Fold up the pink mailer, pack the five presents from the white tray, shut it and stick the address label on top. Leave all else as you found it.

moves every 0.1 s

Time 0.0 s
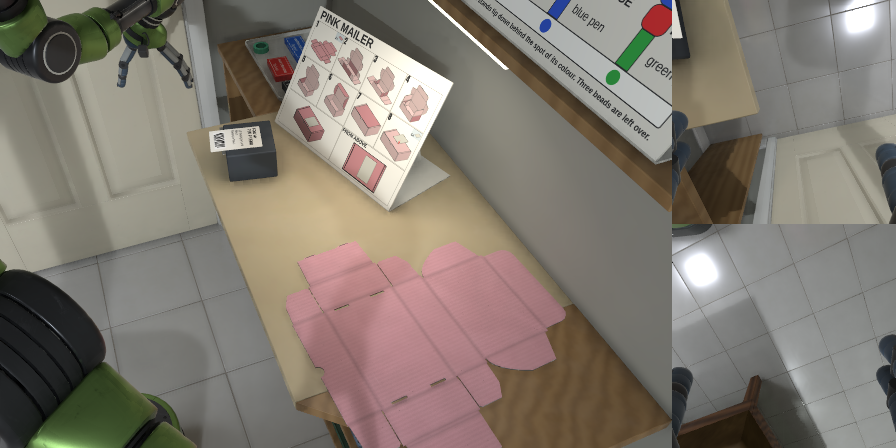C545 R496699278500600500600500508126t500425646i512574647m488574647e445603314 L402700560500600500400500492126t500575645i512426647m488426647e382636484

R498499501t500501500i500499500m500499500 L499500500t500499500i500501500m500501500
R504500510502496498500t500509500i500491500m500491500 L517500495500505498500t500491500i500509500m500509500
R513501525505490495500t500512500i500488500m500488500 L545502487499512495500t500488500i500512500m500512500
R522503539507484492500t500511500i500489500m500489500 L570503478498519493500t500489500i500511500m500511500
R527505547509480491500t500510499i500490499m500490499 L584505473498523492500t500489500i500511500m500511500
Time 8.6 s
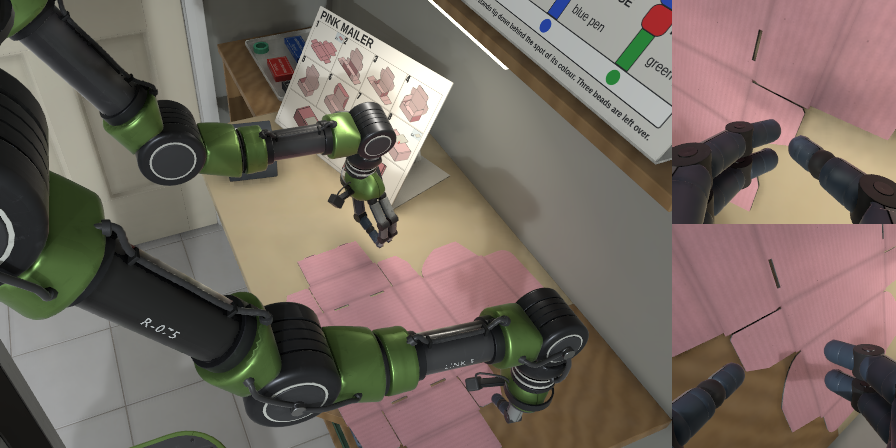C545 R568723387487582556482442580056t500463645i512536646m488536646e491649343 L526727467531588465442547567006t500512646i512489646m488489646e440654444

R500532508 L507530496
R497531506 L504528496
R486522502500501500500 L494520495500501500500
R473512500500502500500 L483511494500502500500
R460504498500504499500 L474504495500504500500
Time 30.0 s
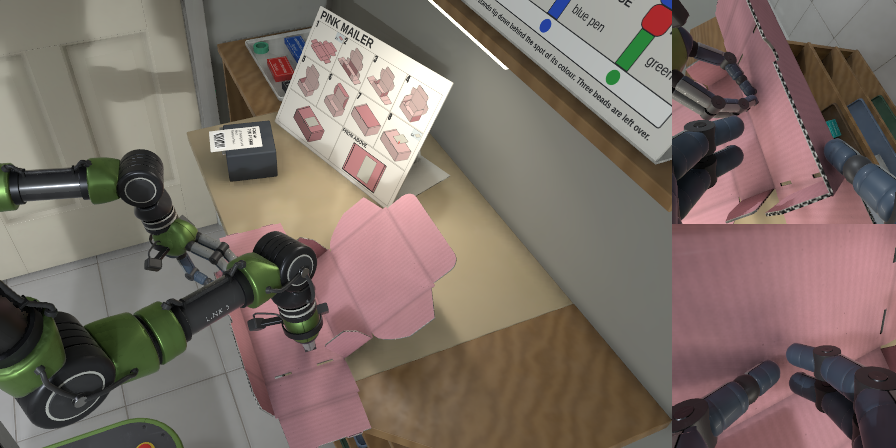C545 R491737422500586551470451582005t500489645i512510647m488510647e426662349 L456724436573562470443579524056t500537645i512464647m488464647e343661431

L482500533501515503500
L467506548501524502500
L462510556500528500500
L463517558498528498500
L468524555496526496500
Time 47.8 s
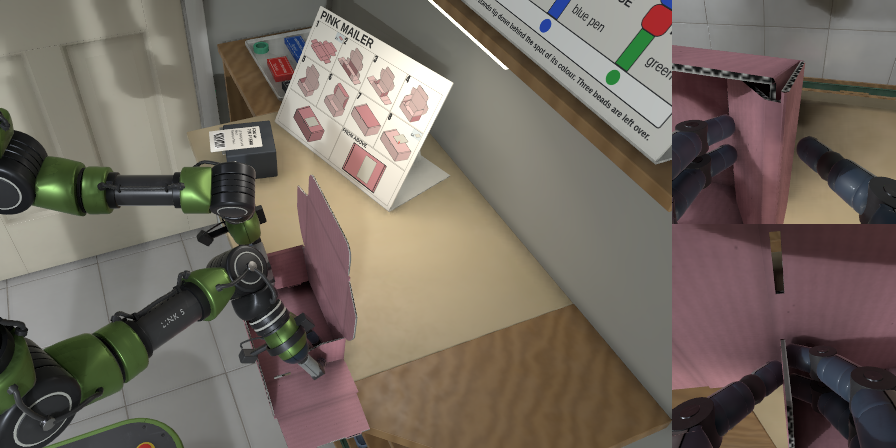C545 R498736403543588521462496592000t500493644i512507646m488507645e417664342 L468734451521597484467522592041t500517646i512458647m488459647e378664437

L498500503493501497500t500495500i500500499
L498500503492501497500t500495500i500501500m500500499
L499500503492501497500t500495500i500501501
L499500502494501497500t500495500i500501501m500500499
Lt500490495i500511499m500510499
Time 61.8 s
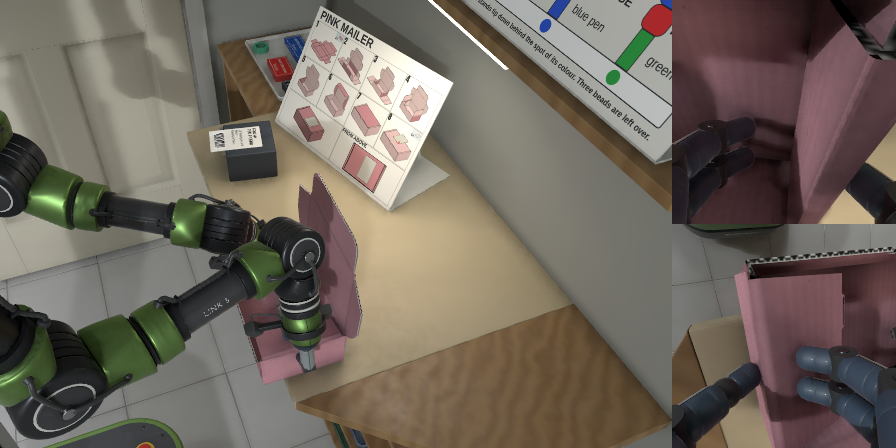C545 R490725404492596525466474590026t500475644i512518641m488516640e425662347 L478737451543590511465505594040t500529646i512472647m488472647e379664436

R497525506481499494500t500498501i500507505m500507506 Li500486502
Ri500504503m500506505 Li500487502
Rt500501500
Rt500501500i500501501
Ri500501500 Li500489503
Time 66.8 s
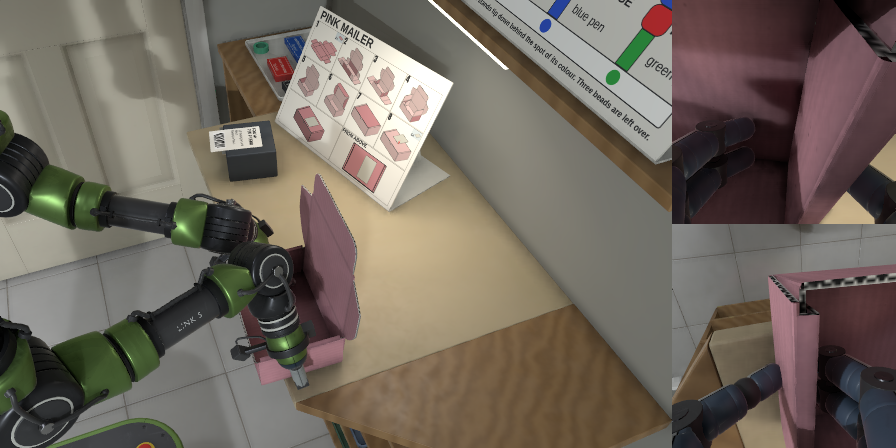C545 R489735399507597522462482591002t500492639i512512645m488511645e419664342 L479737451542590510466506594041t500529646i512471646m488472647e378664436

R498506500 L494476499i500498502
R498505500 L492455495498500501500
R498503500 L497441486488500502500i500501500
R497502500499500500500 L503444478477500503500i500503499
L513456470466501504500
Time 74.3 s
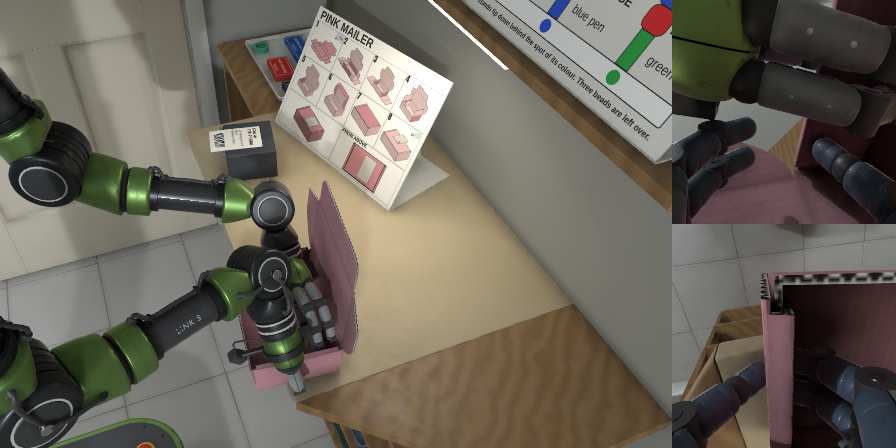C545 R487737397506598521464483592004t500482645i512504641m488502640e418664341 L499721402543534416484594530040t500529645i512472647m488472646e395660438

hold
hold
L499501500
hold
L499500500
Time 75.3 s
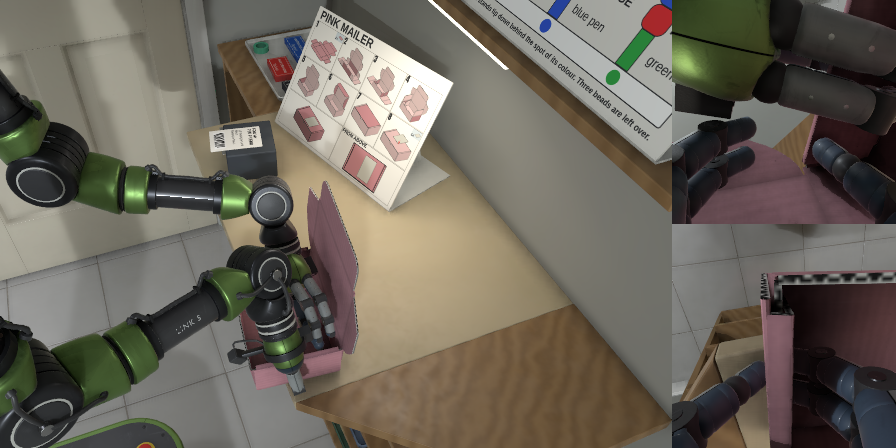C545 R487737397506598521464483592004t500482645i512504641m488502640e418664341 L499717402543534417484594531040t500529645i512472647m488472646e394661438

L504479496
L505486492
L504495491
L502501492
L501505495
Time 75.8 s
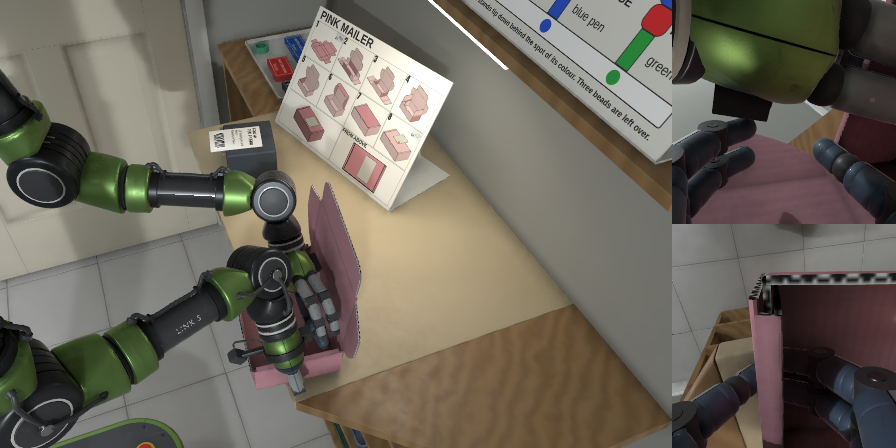C545 R487737397506598521464483592004t500482645i512504641m488502640e418664341 L501714400543534416484594531040t500529645i512472647m488472646e395661438

L500508497
L499510500
L499512501
L499512502
L498514502
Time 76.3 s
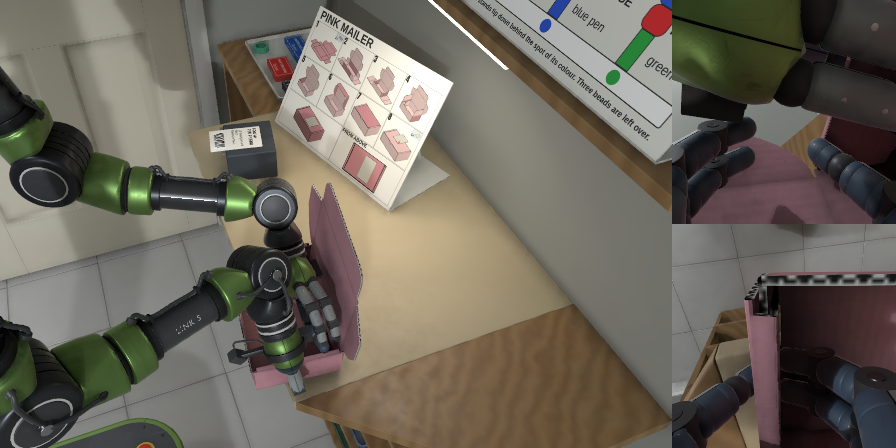C545 R487737397506598521464483592003t500482645i512503641m488501639e418664341 L501718400543534416485594530035t500524644i512472647m488472646e396660438

L498515502
L498515502t500507502
L499509501t500503501
hold
L499501500
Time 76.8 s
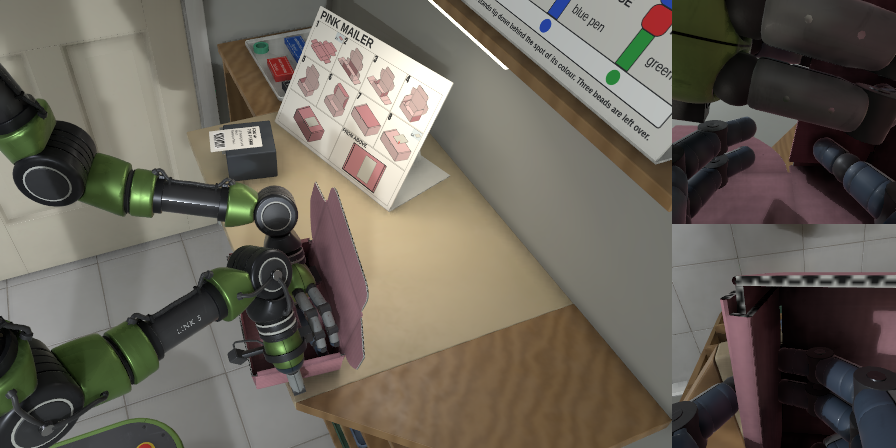C545 R487737397506598521464483592003t500482645i512503640m488500639e418664341 L501722401543534416484594530040t500530646i512472647m488472646e397660438

hold
hold
L498497505499501500500
L496494510498502499500
R499500501498500499500 L496487514496503498500t500499500
R499500501496500498500 L495482515495503497500
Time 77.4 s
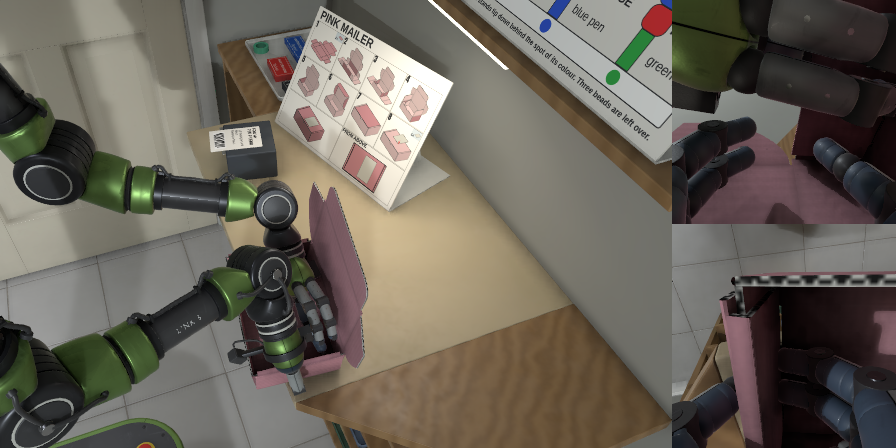C545 R487737398507598520464484592003t500482645i512503640m488501639e418664341 L500720403542532415486595529040t500530646i512472647m488472646e397660439

R499500502495500498500 L496477513495504497500
R499501501494500498500 L497477510495505498500
R499501501494500498500 L499481504494504498500
R500501501493500498500 L501486499494503498500
R500501501493500498500 L502492494
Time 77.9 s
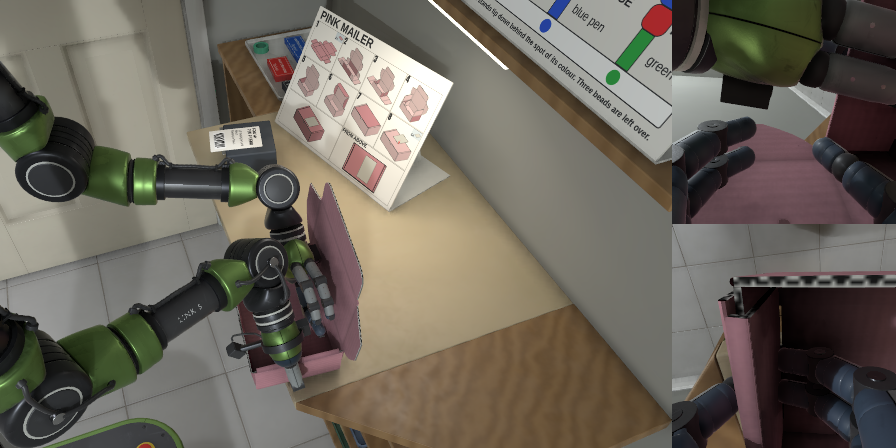C545 R487737398510599511463493593003t500482645i512503640m488501639e419664344 L499713406538524411490597522040t500529646i512472647m488472646e397660440

R500501501494500498500 L503496491
R499501500494500498500 L503499489499500499500
R499501500494500498500 L502501489
L501501492
hold
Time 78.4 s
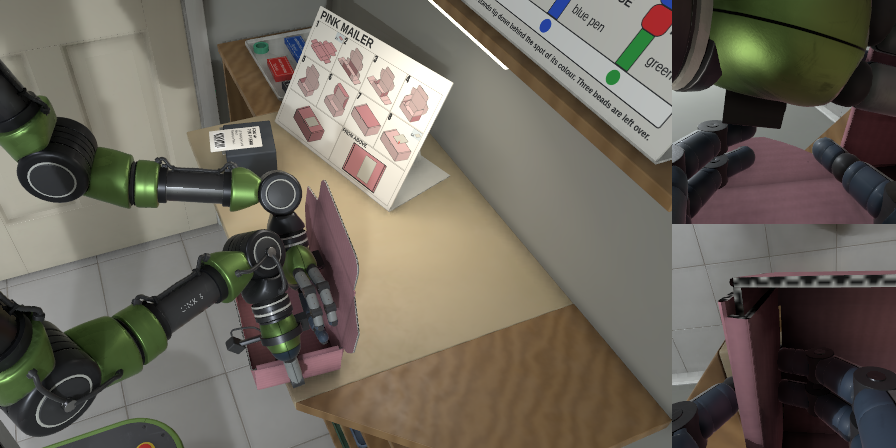C545 R487737398512599503463501593003t500482645i512503640m488501639e421663347 L501713402538522410491597521040t500529646i512472647m488472646e398660440

hold
hold
R499501499 L501500497499500500500
R499502499 L503501495
L503503493499500499500
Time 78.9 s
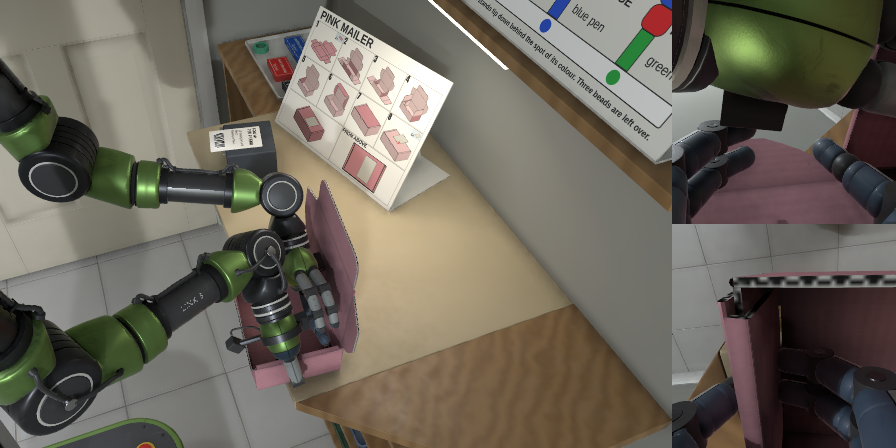C545 R487737398512599503463502593003t500482645i512503640m488501639e421663347 L501713402538522410491598520040t500529646i512472647m488472646e399659440

R499503499 L502504494499500499500
R500504499 L501505495
R500506499 L500505497
R500507499 L500506498
R500508499 L500507499
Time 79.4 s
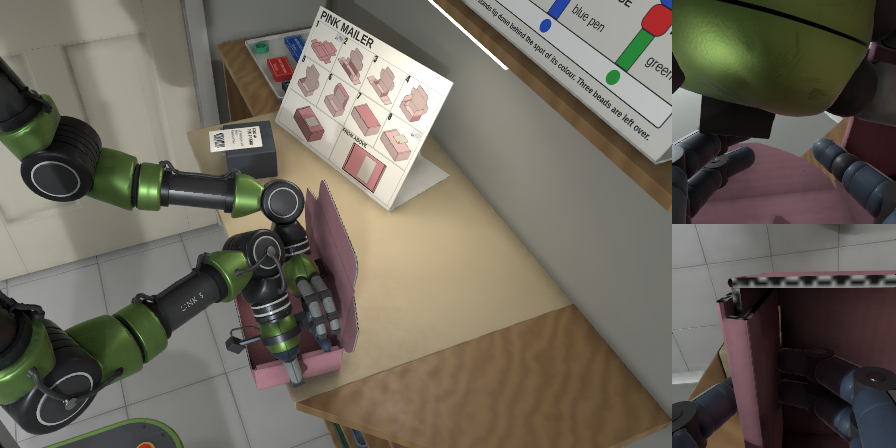C545 R487738398513599503463502593003t500482645i512502640m488500638e422663348 L502715400538520410492598519040t500529646i512472647m488472646e400659439

R500510499 L500508500501500501500
R500511499t500531483i500491497m500493499 L500509500502500501500
R500512499 L500510501503500501500t500502500
R500513499 L500512501503500501500t500504500
Rt500528484m500490496 L500513500503500501500t500508501
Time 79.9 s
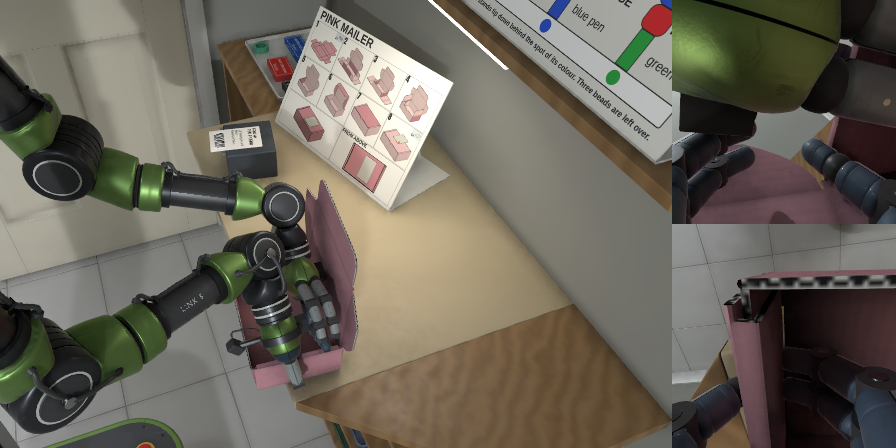C545 R488738398513599502464503593003t500485643i512505641m488504641e422663348 L502718400538523411491597522031t500520643i512472647m488472646e401658439

R499512501 L500514500503500502500t500511502
L500515501503500502500t500515503
L500515501503500502500t500520504
L500513500t500525505
Lt500530506
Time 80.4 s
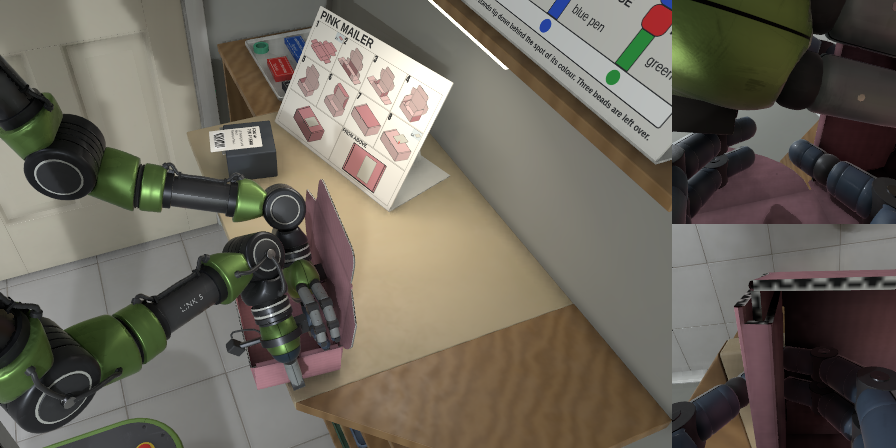C545 R488739398513599503464503593003t500485642i512506641m488504641e422663348 L502720401538527411490596525023t500512640i512472647m488472646e403658439

Lt500534507
Lt500538507
Lt500542506
Lt500545505
Lt500547504
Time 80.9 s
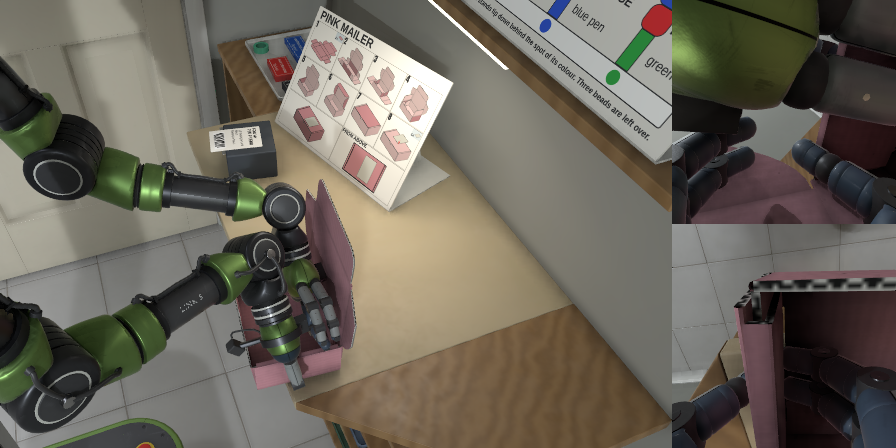C545 R488739398514599503464502593003t500485642i512506641m488504642e422663348 L501720401538527411490596525025t500514641i512472647m488472646e403658439

Lt500548504
hold
hold
hold
hold
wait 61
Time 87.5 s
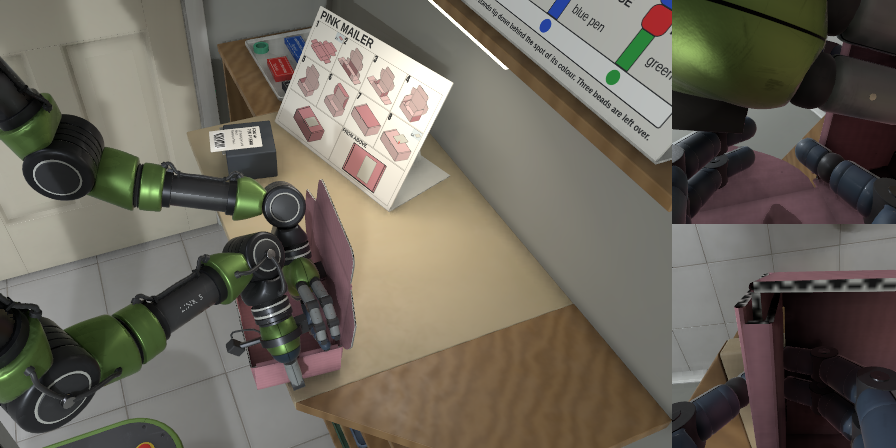C545 R488739398513599503464502593003t500485642i512506641m488504642e422663348 L501719401538527411490596525027t500517643i512472647m488472646e402658439

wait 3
R498506501 L500506500499500500500
R498501501 L499498501497500499500
L498492504495500498500
R498501501 L497490508494500498500
Rt500526487i500486493m500487493 L493492520
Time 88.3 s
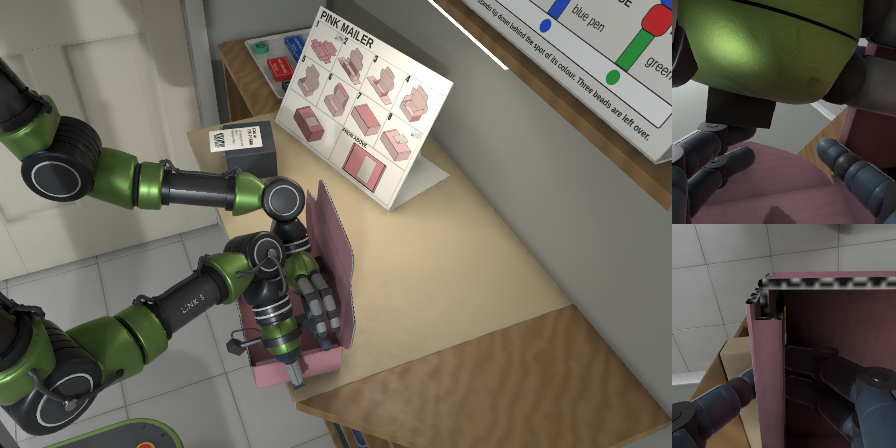C545 R488738398512599503464502593003t500486642i512507642m488505642e422663348 L502715402538522410491598520045t500534647i512472647m488472646e400659440

L486495533500500500500t500529498
L476493548510499504500t500523498
L469484558522498508500t500490500
L462477563534496514500t500474500
L458474566541495518500t500473500
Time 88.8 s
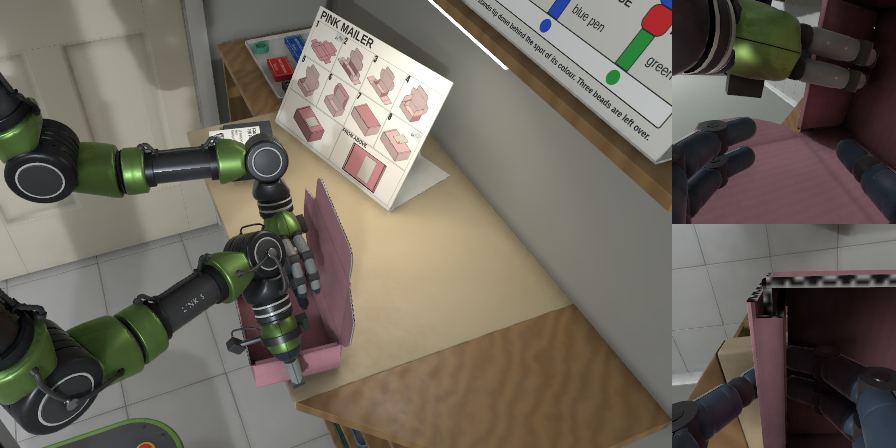C545 R487738398512599503463502593003t500487642i512508643m488506643e421663347 L491710422537545419481589541052t500541647i512472647m488472646e391662441

Rt500524487i500483492m500485492 L456479567542497518500t500483499
L454487568540500517500
L453494567536502515500
L454498565532499513500
L463498564523483506500
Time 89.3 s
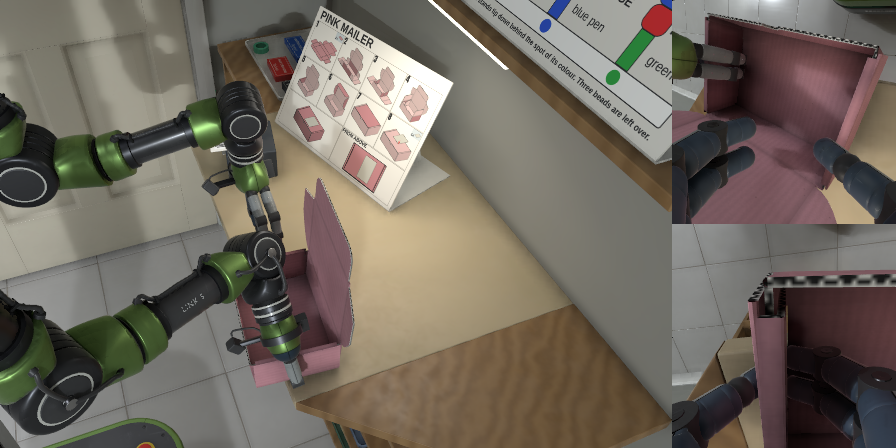C545 R487738398512599503463502593003t500487642i512508643m488506643e421663347 L473707449524585453465553577040t500530646i512472647m488472647e384663440

R500502501 L474497564514464497500
R502502511500499500500 L484496563506449489500
R505502522500498500500 L489496561501441484500
R508502532500497500500 L489495560499438482500
R509502535500497500500 L487495560498437481500
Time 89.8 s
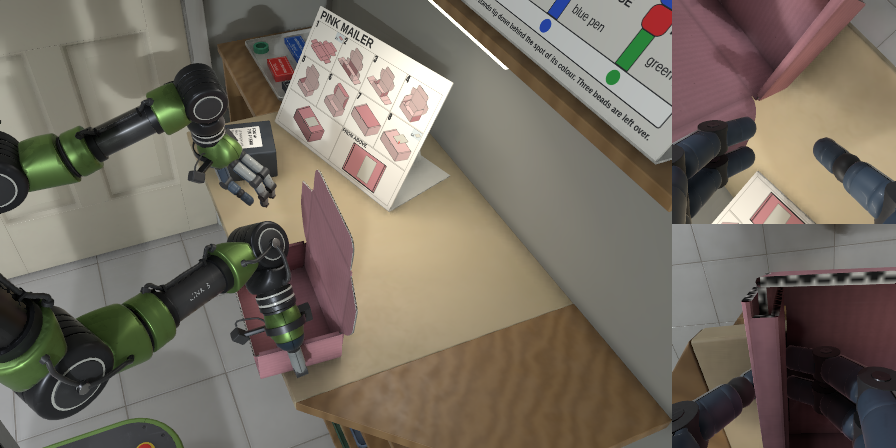C545 R489738405512599503462502592003t500487642i512507643m488506642e424662352 L467705474558581488429557542040t500530646i512472647m488472647e371664438

R509502537500497500500 L481494561496437481500
R508502538500497500500 L476494562495437481500
R509502538500497500500 L471492564494437482500
R509502537501497500500 L469492564494437482500
R509502536501497500500 L466493562493437482500
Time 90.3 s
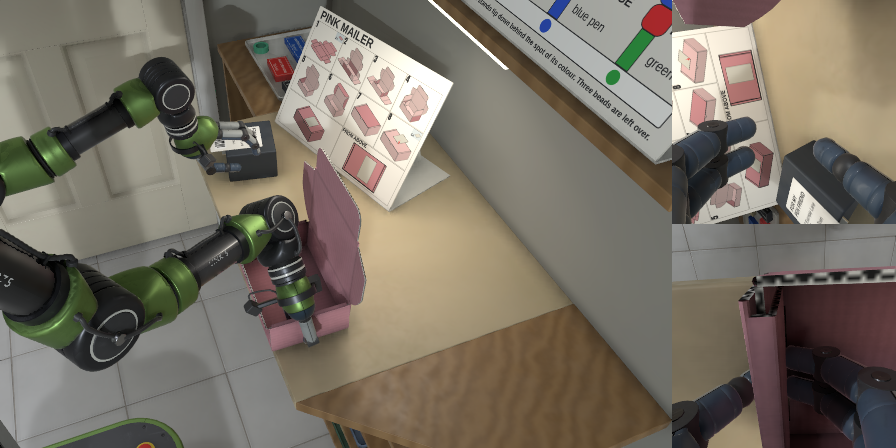C545 R492738419512599503458502591003t500487642i512507642m488506642e431657364 L457702500565565539439575476040t500530646i512472647m488472647e363664432

R509501534501497500500 L464496559492437482500
R508501533 L459498555490437481500
R507502531500497500500 L455499553489438481500
R506502527 L452499551489438480500
R506502523 L452499549489438480500
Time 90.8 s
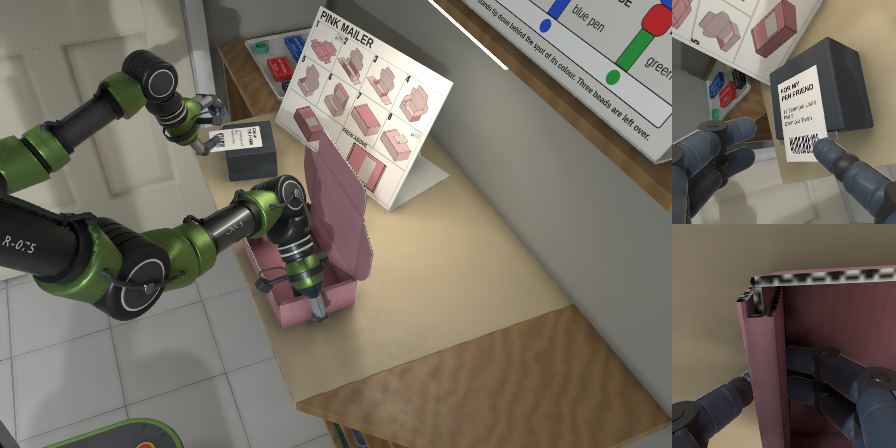C545 R495738431512599503455502589003t500487642i512507642m488506642e438650377 L440701522531560574500577437040t500530646i512472647m488472647e363664431

R504502515501499500500 L453500544488438479500
L454501539487439479500
R500502503 L454503534487439478500
L453503530486440477500
L452504527486440476500
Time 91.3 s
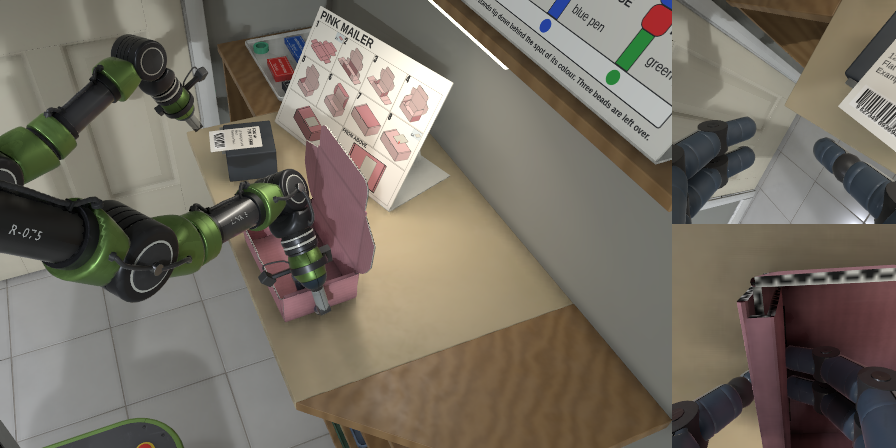C545 R496738434512599504454502589003t500487642i512507642m488506642e440647381 L420702537488571569570556455040t500530646i512472647m488472647e367664434

L453503527486441475500
L457504525485441474500
L462503523485442473500
L465503521485443472500
L467502520485443471500
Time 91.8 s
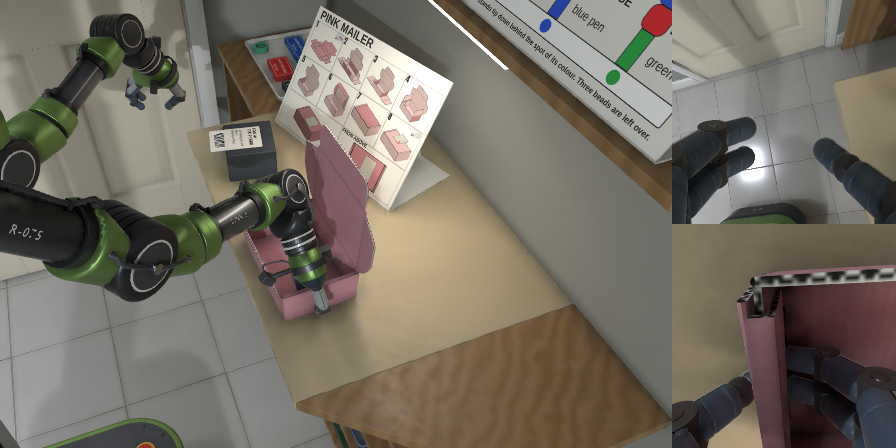C545 R496738435512599504454502589003t500487642i512507642m488506642e440647381 L403705546474590535596520518040t500530646i512472647m488472647e371664442

L468501519485444471500
L470501518486446472500
L478500513490461479500
Rt500523488m500484492 L488500507494477488500
hold
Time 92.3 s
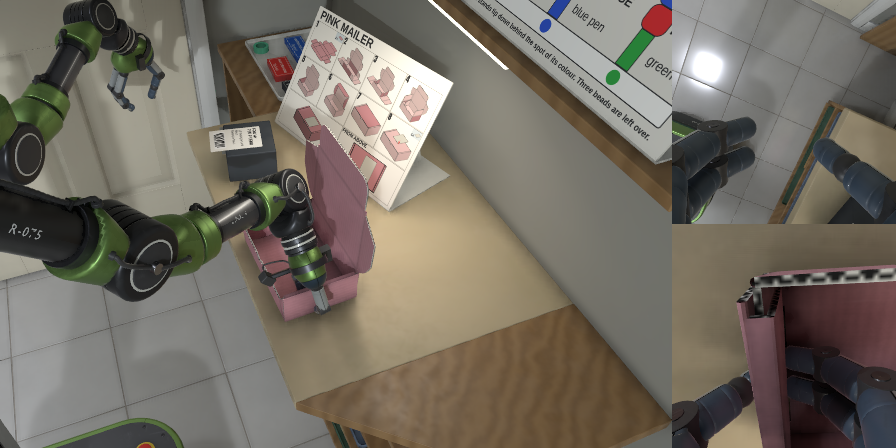C545 R496738435512599504454502589003t500487642i512507642m488506642e440647381 L394705551491599510574500567040t500530646i512472647m488472647e371664449

hold
hold
hold
R500500499t500518492i500487494m500488494 L499499499
R500499498t500506497i500495498m500496498
Rt500499500i500501500m500501500
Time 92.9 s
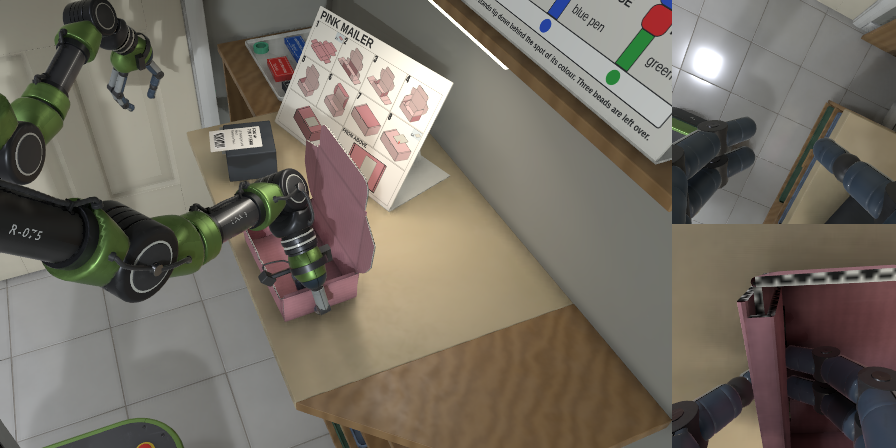C545 R496738435512599504454502589005t500486643i512508643m488507643e440647381 L394706551491599510573500568040t500530646i512472647m488472647e371663450

R500499498t500498500i500502500m500502500
Rt500497500i500503500m500503500
R500495498t500496500i500504500m500504500
R501475498t500485501i500518502m500519502
R501452498t500487502i500518503m500518503
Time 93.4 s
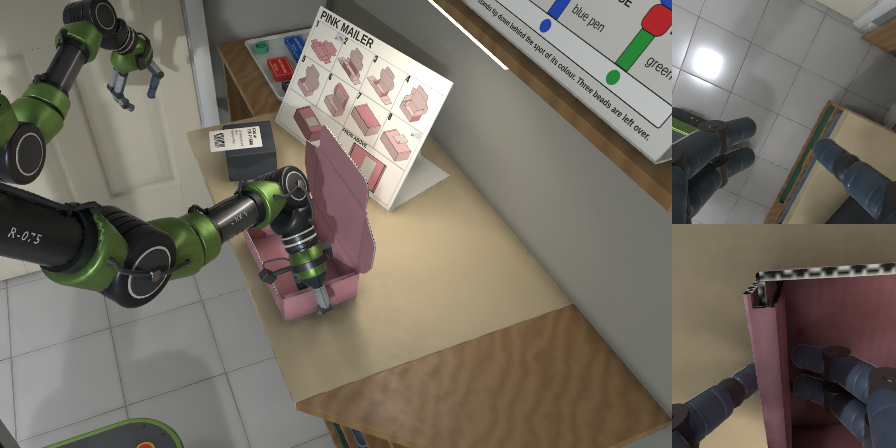C545 R496735434512599504454502589024t500476643i512518644m488517644e439648380 L394705551491599510573500568040t500530646i512472647m488472647e371664450

R501437493501499500500m500516503
R500437485504497502500i500508502
R502453465509494505500t500498501m500504501
R504471446515491507500
R506485430518488508500
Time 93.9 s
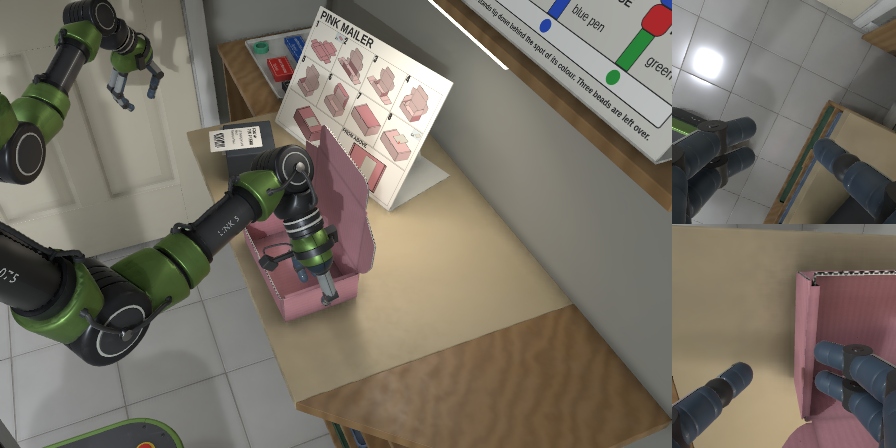C545 R497716427507599512450493586043t500469645i512529646m488529646e433657365 L394706551491599510573500568040t500530646i512472647m488472647e371663450

R506491422519486508500
R507493419519485507500
R507494418517486505500
R507494418516487502500
R507494418514488499500
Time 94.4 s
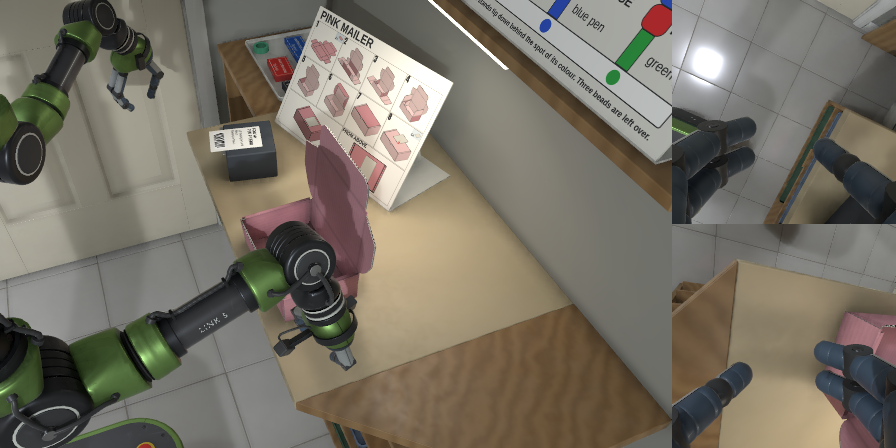C545 R501713393492592538436466569044t500469645i512529646m488529646e422664341 L394705551491599510573500568040t500530646i512472647m488472647e371663450

R507494418512489495500
R507495417511491493500
R507495417509492490500
R506495417507494488500
R505496420505496486500
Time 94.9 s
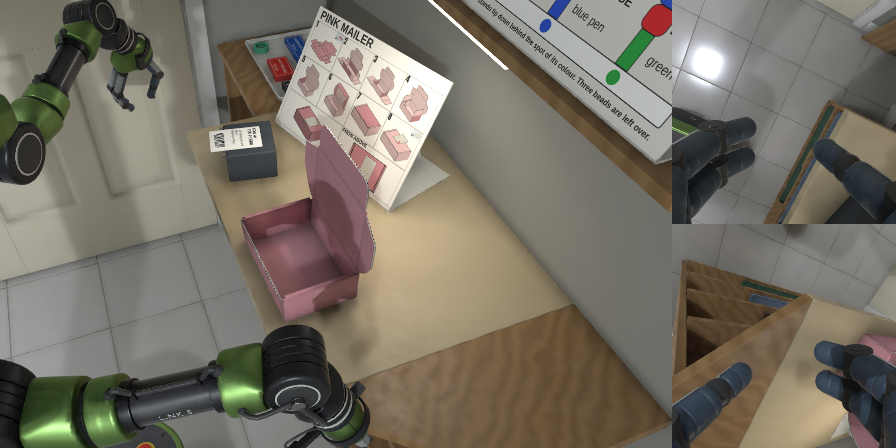C545 R505711361496586551425464555044t500469645i512529646m488529646e409664335 L394705551491599510573500568040t500530646i512472647m488472647e371663450

R504496424502497484500
R503497431501498484500
R503497440499499486500
R502498458499500490500
hold
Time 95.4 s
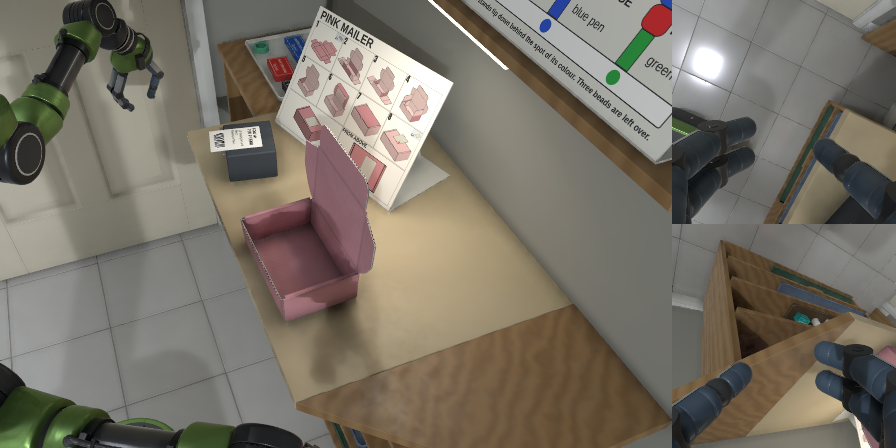C545 R507710338510585552418477553044t500469645i512529646m488529646e403664337 L394705551491599510573500568040t500530646i512472647m488472647e371663450

hold
hold
hold
hold
B500502499
B502508496
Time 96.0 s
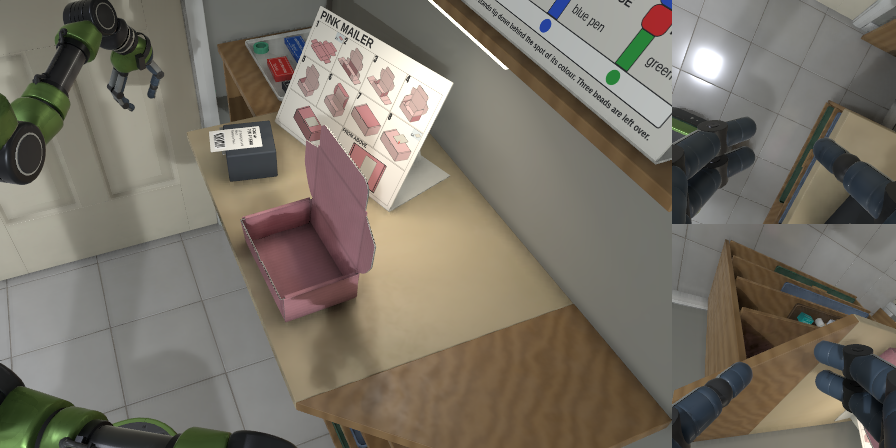C545 R507710336511585552418478553044t500469645i512529646m488529646e403664337 L394705551491599510573500568040t500530646i512472647m488472647e371663450

B504516492
B506524488
B508532483
B510540479
B512547475
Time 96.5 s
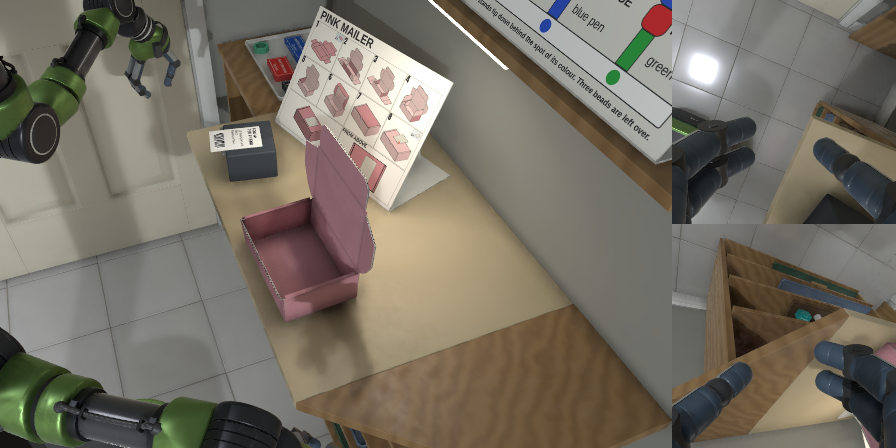C545 R502710345514585551421478558044t500469645i512529646m488529646e399664349 L402705566491599511577500564040t500530646i512472647m488472647e373663464

B514553473
B515558470
B516562467
B517565465
B518568464
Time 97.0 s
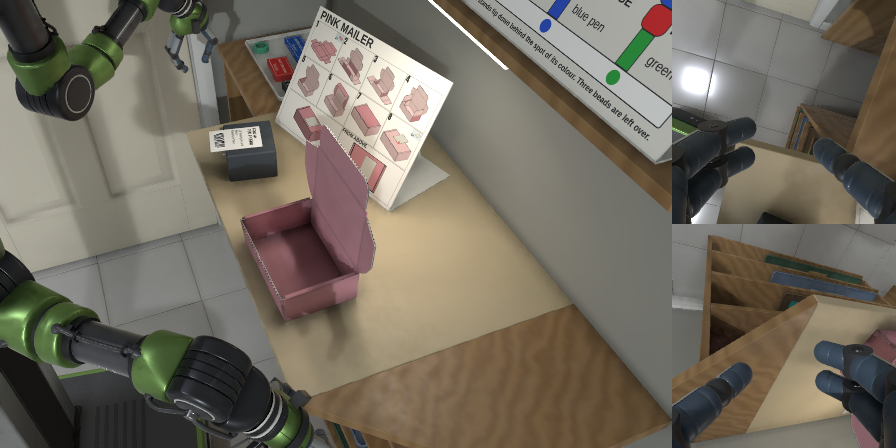C545 R494710363520585549428478566044t500469645i512529646m488529646e392664378 L420705594493599511584500554040t500530646i512472647m488472647e379663495

B519569464
B519569463
B518567464
B517566465
B517563467
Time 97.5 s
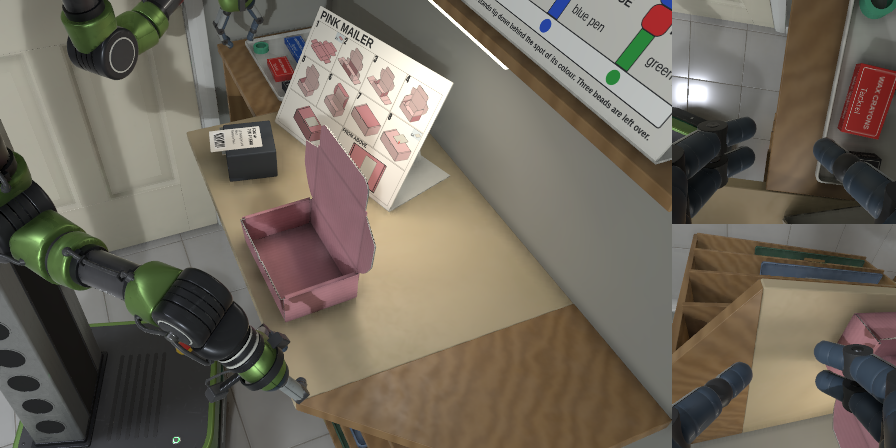C545 R487710384526585546438479575044t500469645i512529646m488529646e388664412 L444706622494599512590500543040t500530646i512472647m488472647e390663529

B516559469
B514553472
B512548475
B510541478
B509534482
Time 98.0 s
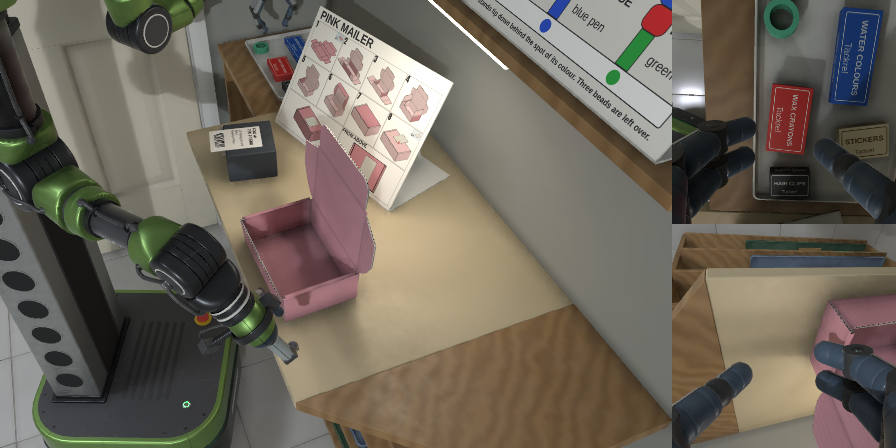C545 R484709398530585543444479580044t500469645i512529646m488529646e388664438 L462706640495599512594500535040t500530646i512472647m488472647e402663554

B507526486
B504518490
B502509495
hold
hold
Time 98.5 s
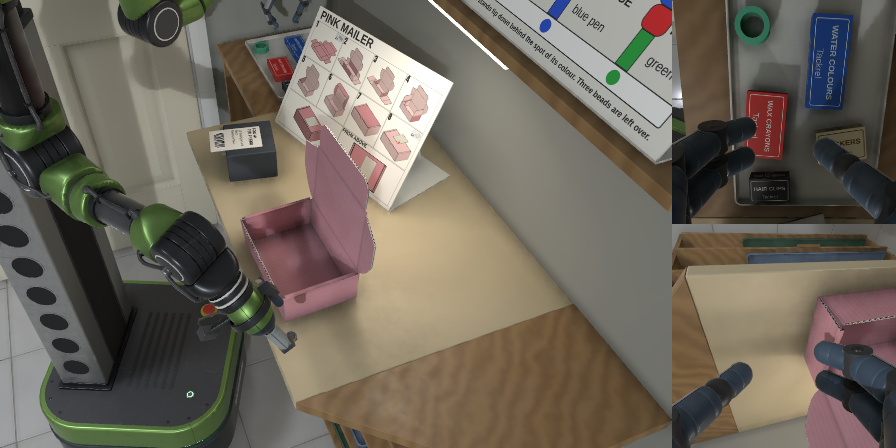C545 R483710403531585542447479582044t500469645i512529646m488529646e388664446 L469705645496599513595500532040t500530646i512472647m488472647e406663562

hold
hold
hold
L492524491t500504500i500495500m500495500
L486544482t500513500i500487500m500487500
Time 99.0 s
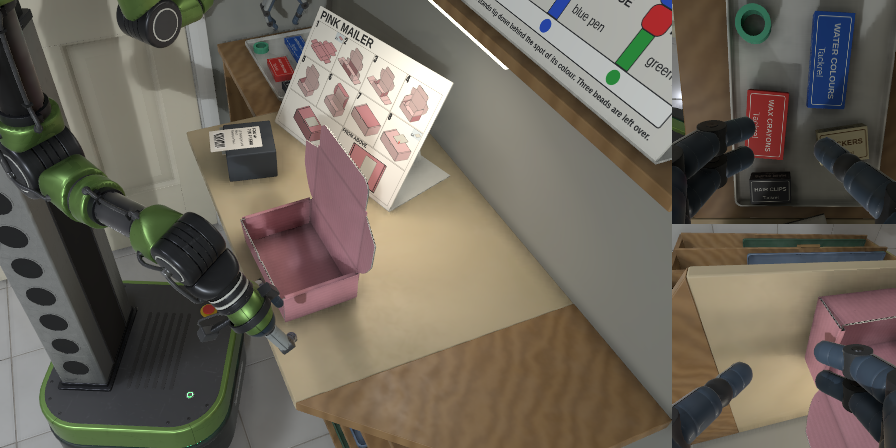C545 R483710403531585542447479582044t500469645i512529646m488529646e388664446 L468708644496599513595500532044t500531646i512470647m488470647e405664561

L485544481t500515500i500484500m500484500
L490527487
L495510495
hold
hold
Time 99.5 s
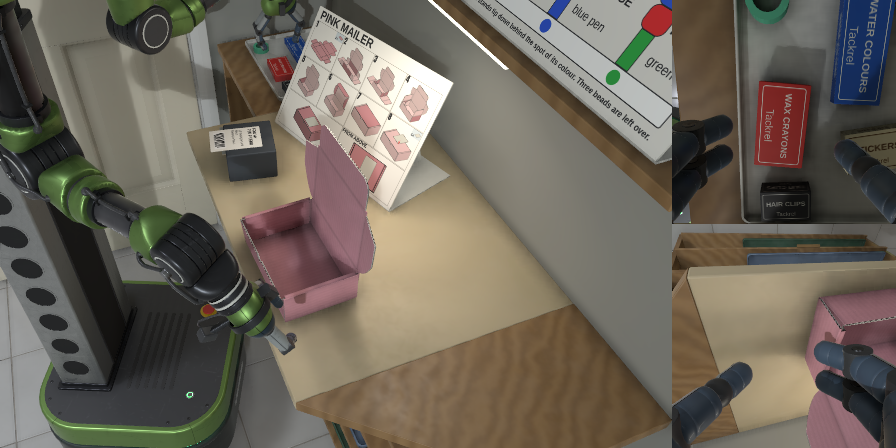C545 R483710402531585543447478582044t500469645i512529646m488529646e388664446 L465718639496599513595500532071t500545646i512456647m488456647e402664556

hold
L502512495
L504525490
L505536488500499500500
L505538489
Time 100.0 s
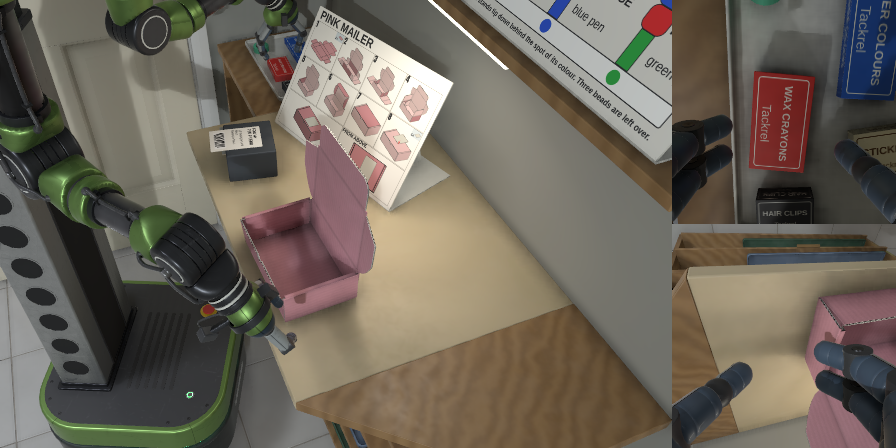C545 R483710402531585543447478582044t500469645i512529646m488529646e388664446 L466726637495599513595500532072t500545646i512456647m488456647e401664555

L503535493
L502530497
L503520500
L504511501
L505506501
